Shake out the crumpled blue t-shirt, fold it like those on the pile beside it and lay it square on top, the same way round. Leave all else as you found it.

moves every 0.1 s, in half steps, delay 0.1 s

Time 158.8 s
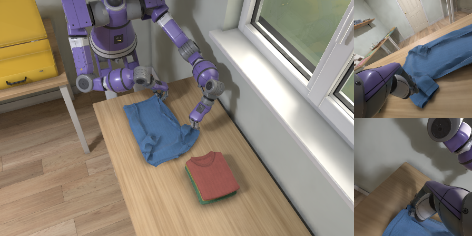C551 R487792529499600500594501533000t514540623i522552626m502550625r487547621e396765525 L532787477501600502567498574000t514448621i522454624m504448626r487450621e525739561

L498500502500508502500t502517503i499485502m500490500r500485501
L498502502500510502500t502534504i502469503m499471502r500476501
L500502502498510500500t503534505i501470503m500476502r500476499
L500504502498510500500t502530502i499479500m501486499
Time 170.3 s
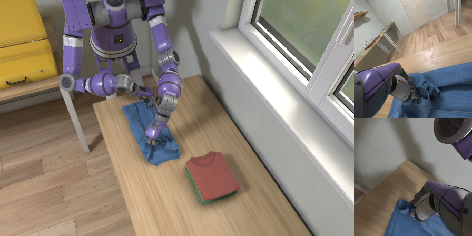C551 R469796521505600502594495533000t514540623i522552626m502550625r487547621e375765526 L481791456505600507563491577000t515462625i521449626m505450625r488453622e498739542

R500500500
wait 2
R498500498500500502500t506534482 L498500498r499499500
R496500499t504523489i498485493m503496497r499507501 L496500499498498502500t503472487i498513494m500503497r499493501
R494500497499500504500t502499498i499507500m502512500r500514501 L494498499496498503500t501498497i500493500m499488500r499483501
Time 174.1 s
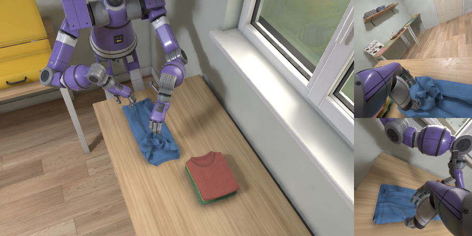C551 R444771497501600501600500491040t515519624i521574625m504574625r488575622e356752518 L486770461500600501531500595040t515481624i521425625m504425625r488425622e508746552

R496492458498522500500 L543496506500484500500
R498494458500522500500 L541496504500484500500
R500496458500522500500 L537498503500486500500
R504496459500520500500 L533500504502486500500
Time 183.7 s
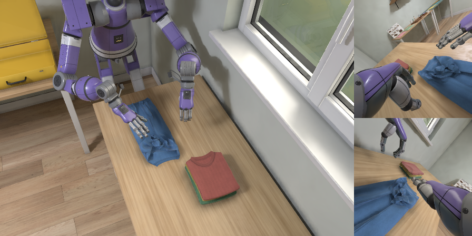C551 R456780465512599490575485436030t556604575i527644597m505654601r483644597e370759519 L516768477499600501499499600040t515481624i521425625m504425625r488425622e523750569

hold
Rt510494502i499495506m500497503r500500501
Rt522472517i497489512m499489511r501495506
Rt516442535i496474521m499474518r503482515
Rt485418545i496473519m499462518r503477518
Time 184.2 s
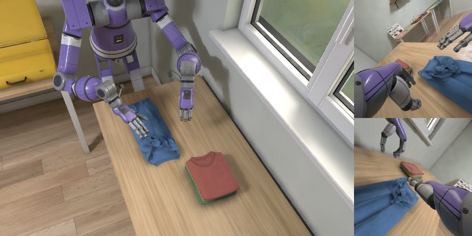C551 R456780465512599490575485436038t572588584i525636606m504646609r483641601e370759519 L516768477499600501499499600040t515481624i521425625m504425625r488425622e523750569

Rt440411531m500465512r503473516
Rt444441514i498486507m500480505r502481509
Rt468469500r502486505
Rt493489497r501494502
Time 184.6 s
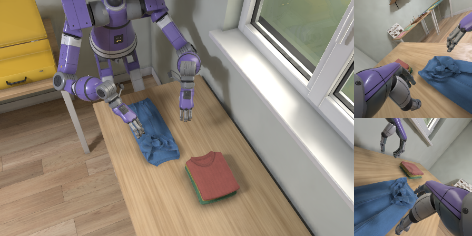C551 R456780465512599490575485436096t522494625i521609623m504607625r487611620e370759519 L516768477499600501499499600040t515481624i521425625m504425625r488425622e523750569

Rt495496499
R500500502t495505501i500497501m500497500r500497500 L498500502t500503500i500498500m500497500r500497500
R497500510500500502500t496512501i500492501m500491500r500491500 L491504511
R493502519t498515501i500489501m500488500r500488500 L483510521i500498500
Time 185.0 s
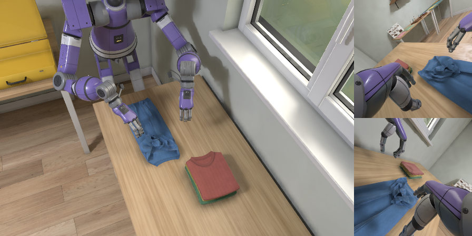C551 R456780465512599490575485436096t516491624i521604625m504605625r488605622e370759519 L515768478499600501499499600043t515482624i521424625m504424625r488424622e523750569

R489504526502500502500t499512500i500487500m500488500r500488500 L472512530
R488504532503500504500t500511500i500489500m500488500r500488500 L464516535500502500500
R487504536503502504500t500511500i500489500m500488500r500488500 L463518539
R485504540505500503500t500505500i500488500m500488500r500488500 L460520546500502500500
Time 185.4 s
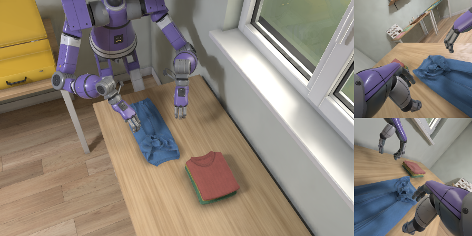C551 R454780472509599491575487435065t515508625i521588625m504589625r488589622e367760521 L509771485499600500500500600046t515483624i521423625m504422625r488422622e522754574

R486506544505500503500t500504500i500496500m500495500r500495500 L456520548
R484506549503500504500t500503500i500495500m500495500r500495500 L452522551500502500500
R484506549503500506500 L451524553e496520543
R482506547505500505500t500503500m500497500 L449522555500502500500
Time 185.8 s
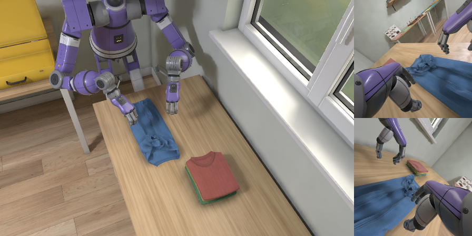C551 R450782482507600494575491435050t515514625i521579626m504580625r488580622e363761525 L499776496499600500501500600046t515483624i521423625m504422625r488422622e521759583

R482506549505500503500t500506499i500497499 L449522553
R482508549505500503500t500501500i500499500 L450522551502502500500
R484506547505500503500 L454522551502504500500
R486506542503500506500i500501500 L456520548
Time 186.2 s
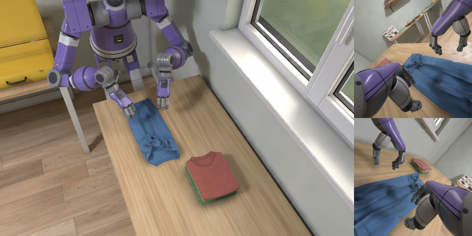C551 R446783493504600497575495434044t515517624i521576625m504578625r488578622e359763529 L488781507500600500502500600046t515483624i521423625m504422625r488422622e519764592

R487506538503500506500 L462518544
R488504534 L467516539
R490504530502500502500 L472514532500502502500
R491502523502500502500 L477512525
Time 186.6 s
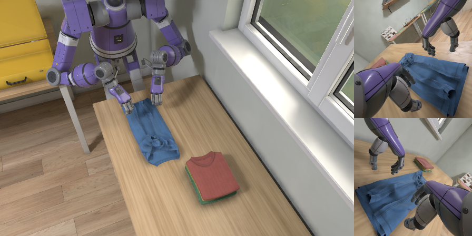C551 R444784501502600498575498434046t515516625i521577625m504578625r488578622e357764533 L480784517500600500503500600046t515483624i521423625m504422625r488422622e516767600

R496502513502500502500 L487506512
Re495494495
R500500498
L500500500
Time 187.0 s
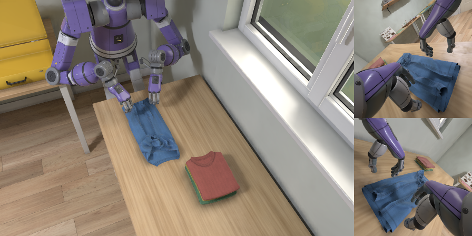C551 R443784503501600499575499434046t515516625i521577625m504578625r488578622e355763534 L478785519499600500504500600046t515483624i521423625m504422625r488422622e515767603

R500500502t500497500i500503500m500502500r500503500 L498500502t500503500i500497500m500498500r500498500
R500504514500502500500m500503500 L491504509500498500500m500497500r500497500
R497508525500504500500 L482508517500496500500t500503500
R498510527500504500500 L479510521500496500500
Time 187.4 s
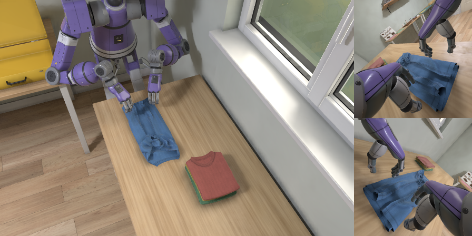C551 R443785505501600499575499433051t515514625i521579625m504580625r488581622e355763534 L477786521499600500503500600050t515486624i521421625m504420625r488420622e515768603

R497512525500504500500 L481512521500496498500
R499512522500504500500 L482514519500496500500
R499514520500504500500 L484514514500496500500
R498516516500504500500 L487516512500494500500
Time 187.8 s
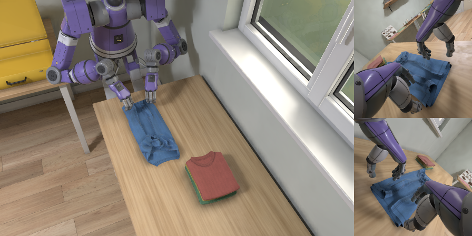C551 R442787510501600499572499431051t515514625i521580625m504581625r488581622e354765539 L472789525499600500500500600052t515487624i521420625m504420625r488419622e511770607

R500516512500504500500 L491516509
R501516508 L493516505500498500500
R501518506 L494518503
R501520506 L496520503
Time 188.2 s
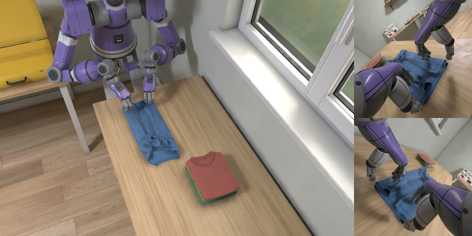C551 R442791513501600499571499429051t515514625i521580625m504581625r488581622e354766542 L470792526499600499497501600052t515487624i521420625m504420625r488419622e509771610

R501522504 L496522503
R501522504 L498522502
R500522502 L498522500
R500514500 L500514500
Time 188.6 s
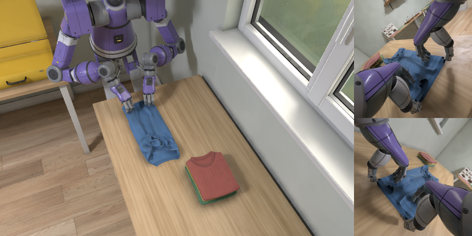C551 R442796514501600499571499430051t515514625i521580625m504581625r488581622e353767544 L470797527499600500497500600052t515487624i521420625m504420625r488419622e508771612

hold
R500500500
hold
L500502500
R500504500 L500506500i500499500
R500510500 L500508500
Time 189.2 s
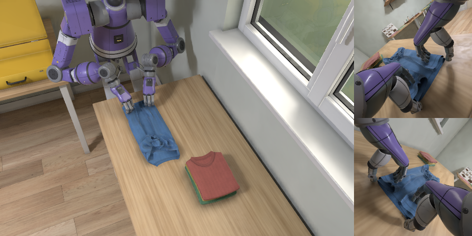C551 R442797514501600499571499430051t515514625i521580625m504581625r488581622e353767545 L470798527499600499497501600052t515487624i521420625m504420625r488419622e508771613

R500512500 L500508500i499499501
R500512500 L500510502m501499501
R500512500 L500508502
Li500498500
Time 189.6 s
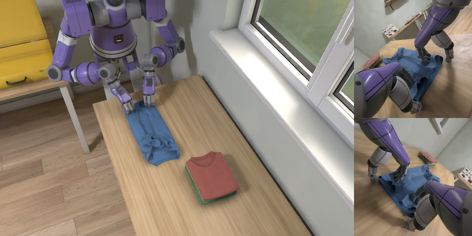C551 R442799514501600499571498430051t515514625i521579625m504580625r488581622e352767546 L470798527499600498497502600052t515487624i521421626m504420625r488419622e508771614

R500508500i501501501 Li500498500
R500506500i501502501 L500508500
hold
Rm500501501
hold
Li500498500
Rt500503500i500498500m500498501r500497500 Lt500497500i500502500m500502501r500503500
R502508498t500505500i500495500m500495500r500495500 L501506496t500495500i500505500m500505500r500505500
R505506495t500505500i500495500m500495500r500495500 L501506492t500495500r500505500
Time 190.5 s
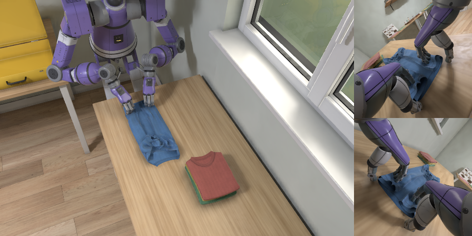C551 R443798514502600498571498429050t515514625i521579625m504580625r488581622e352767546 L470798527499600498497502600051t515486624i521420625m504420625r488420622e508771614

R505506495t500505500i500495500m500495500r500495500 L501506490t500495500i500505500m500505500r500505500
R505506495t500504500i500495500m500495500r500495500 L501506492t500496500i500505500m500505500r500505500
R505506495t500504500i500495500m500495500r500495500 L501508492t500496500i500505500m500504500r500506500
R505508493t500505500i500495500m500496500r500495500 L501506492t500496500i500505500m500504501r500506500
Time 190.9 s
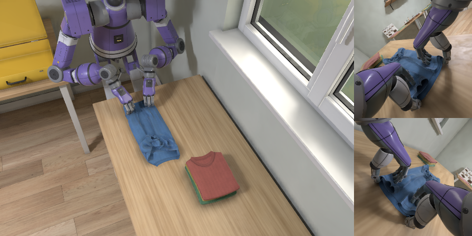C551 R444798512501600498571498429038t515520625i521572625m504573625r488574622e354768545 L470798525499600499497501600038t515480625i521427625m504427625r488427622e508771612

R505508493i500496500m500496500r500495500 L501506492t500496500i500504500m500504501r500506500
R505506495t500505500i500496501m500496501r500495500 L501508492t500495500i500504500m500504501r500506500
R504506497t500505500i500497501m500497501r500495500 Lt500495500i500504501m500504501r500506500
Rt500506500i500496501m500496501r500495500 L500506498t500495500i500503501m500504501r500506500
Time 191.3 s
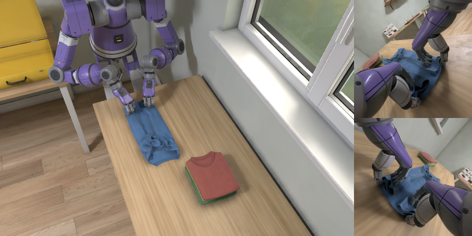C551 R445798511501600499571498429026t515525625i521565625m504566625r488568622e355768544 L470798523499600499497501600027t515476625i521434625m504434625r488434622e507772610

R500508500t500506500i501495500m500496501r500495500 Lt500495499i500504500m500504500r500506500
Rt500506500i501494500m500495500r500495500 Lt500495500i500506500m500505500r500506500
Rt500506500i500493500m500494500r500495500 L500508502t500495500i500506500m500505500r500506500
R496508503t500506500i500493500m500495500r500495500 Lt500496500i500506500m500505500r500506500
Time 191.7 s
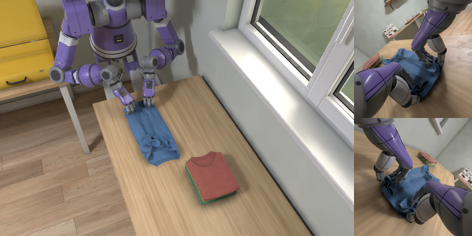C551 R446798511502600498571498429014t515532625i521560626m504561625r488562622e356768544 L470798523499600499497501600017t515470624i521439626m504439625r488442622e507772610

Rt500506499i500492499m500495500r500495500 Lt500494500i500507500m500505500r500506499
Rt499506500i500492499m500494500r500495500 Li500507500m500505500r500506499
R498508502t499506500i500497499m500494500r500495500 Lt499494500i500508499m500505500r500506500
Rt499507499m500494499r500494500 Lt499493499i500509497m500506499
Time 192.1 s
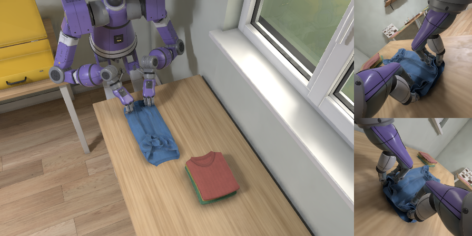C551 R446798511502600499571498429004t516536625i521554626m504556626r488555622e356768544 L470798523499600498497502600007t516466625i521445627m504443626r487449621e507772610

Rt500509498i500494498m500497499r500493500 Lt499491499i500507498m500504499
Rt501517494i499490496m501495497 L500508502t500491497i499507498
Rt502525491i498486495m501493497 Lt501483494i499511496m501505498
Rt502527489i498485494m501492496 Lt501475491i498516494m501507497
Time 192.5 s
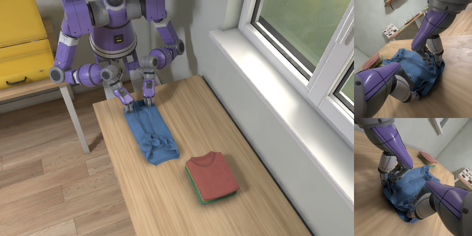C551 R446798511501600499571498429002t516536626i521551626m504554626r488548622e356768544 L470798523499600499497501600004t516465626i521448626m504446626r488453622e507772609

R498506500 Lt502474490
Lm500507497
Rt502526490
R498504498 L500504502i498515494
R498494498 L502494500
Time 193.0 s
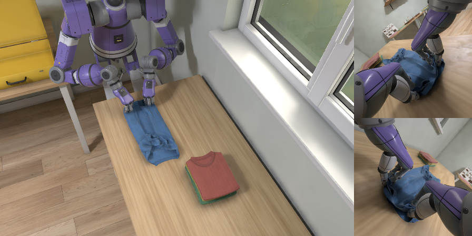C551 R445798511501600499571498430001t515537626i519552626m504553625r488547622e356768544 L470798523499600499497501600001t516465625i522450626m504448625r488453622e507772609

R498480498 L504482497
R499468496 L505470493
R503462494 L505464491
R505458491 L505458489
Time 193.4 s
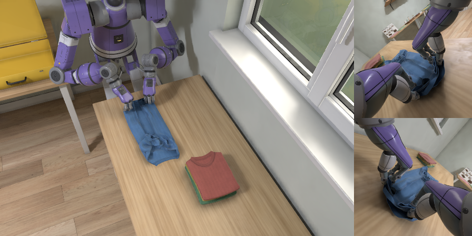C551 R445793510501600499571499429001t515537626i519552626m504553625r488547622e357768542 L470793522499600499497501600001t517465626i524450626m504448625r488453622e507772607

R504456487 L506456487500500498500
R506454483 L508454485
R509450481 L509452481
R511452476502500502500 L511452476
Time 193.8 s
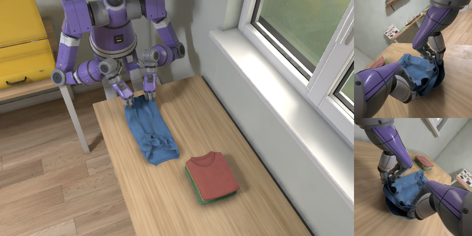C551 R446783507501600499571499429001t515537626i519552626m504553625r488547622e361767537 L472783519500600499497501600001t517465626i524450626m504448625r488453622e508771600

R511454474 L513454474
R510460472 L513458474
R510466472 L513464474
R513470474 L513470474
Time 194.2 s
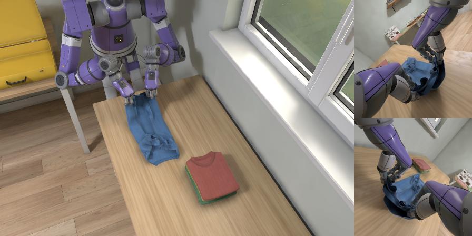C551 R449774501500600500571500429001t515537626i519552626m504553625r488547622e368765529 L475774513500600499497501600001t517465626i524450626m504448625r488453622e508769590

R513474474 L511476476
R509480477 L511478478
R508484483 L508482483
R505492491 L505492491
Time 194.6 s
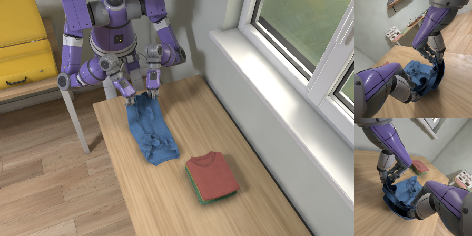C551 R451768496500600500571500429001t515537626i519552626m504553625r488547622e373763524 L477768508500600499497501600001t517465626i524450626m504448625r488453622e509767583

L502498498
hold
hold
hold
R503494492502500500500 L505494489502500502500
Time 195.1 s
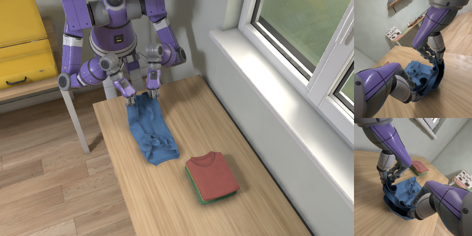C551 R452768496500600500571500429001t515537626i519552626m504553625r488547622e374762523 L477768507500600499497501600001t517465626i524450626m504448625r488453622e509766581

R507486481504500501500 L509486481506500503500
R512480472506500503500 L511480474508500503500
R514478470509500505500 L512478470508500503500
R513478474509500505500 L512480472508500503500
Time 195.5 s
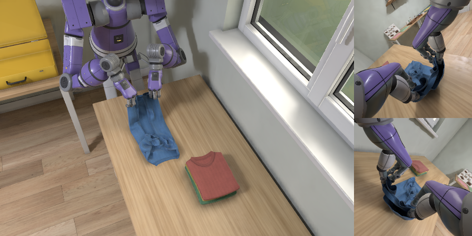C551 R453764491499600504571504430001t515537626i519552626m504553625r488547622e377760520 L479764503498600504497496600001t517465626i524450626m504448625r488453622e509764576

R509482479506500503500 L511484478
R504490487 L506490487502500502500
hold
hold
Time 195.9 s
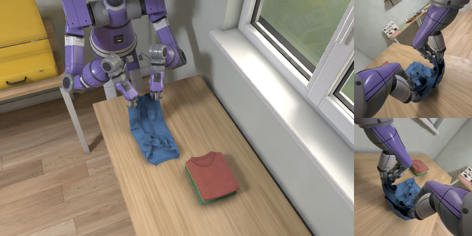C551 R455761488497600508571508430001t515537626i519552626m504553625r488547622e382757515 L481761499496600508497492600001t517465626i524450626m504448625r488453622e509761570

hold
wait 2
B501500500
B503500500
L500500500 B504500500
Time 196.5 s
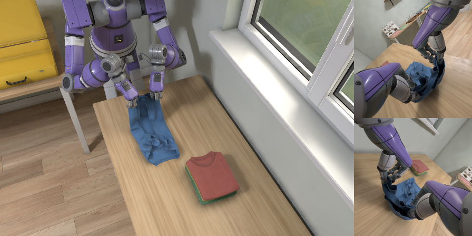C551 R455761488497600508571508430001t515537626i519552626m504553625r488547622e382757515 L481761499497600507497492600001t517465626i524450626m504448625r488453622e509761569

B505500500
B507500500
B508500500
B508500500
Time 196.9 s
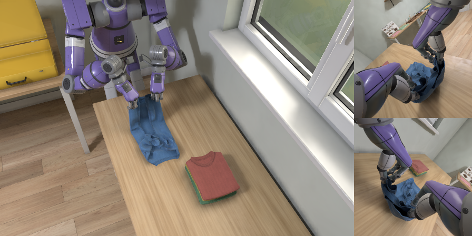C551 R456761485497600508571508430001t515537626i519552626m504553625r488547622e383757513 L482761497497600507497492600001t517465626i524450626m504448625r488453622e510761567

B509500500
R500500500 B510500500
B510500500
B511500500
